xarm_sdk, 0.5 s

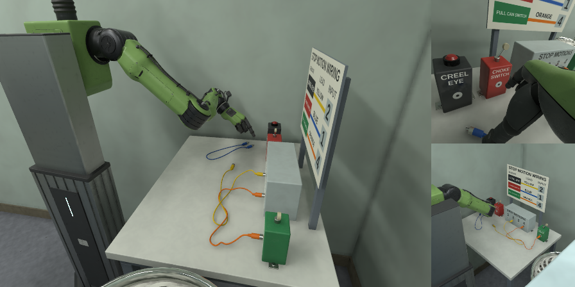R 340 -566 959, 23 -39 -89, -66 -74 15, 63, tips 18 -5 125, 15 102 125, 7 44 74, -10 40 66. Base. Camera -659 -729 1406, 85 27 -45, 29 -96 -2
arm.set_servo_cartesian([339.8, -565.7, 959.1, 170.2, -24.9, -37.5])
arm.set_gripper_position(553)
arm.move_thumb(17.6, -4.6, 124.7)
arm.move_index(14.8, 102.3, 124.8)
arm.move_middle(6.6, 43.5, 74.0)
arm.move_ring(-9.8, 40.2, 65.8)
base.move(0.0, 0.0, 0.0)

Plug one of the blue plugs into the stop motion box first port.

arm.set_servo_cartesian([339.6, -565.7, 959.2, 170.2, -24.9, -37.5])
arm.set_gripper_position(629)
arm.move_thumb(15.8, -12.4, 123.2)
arm.move_index(15.2, 106.1, 123.5)
arm.move_middle(6.6, 43.5, 74.1)
arm.move_ring(-9.8, 40.6, 66.2)
base.move(0.1, 0.0, 0.0)
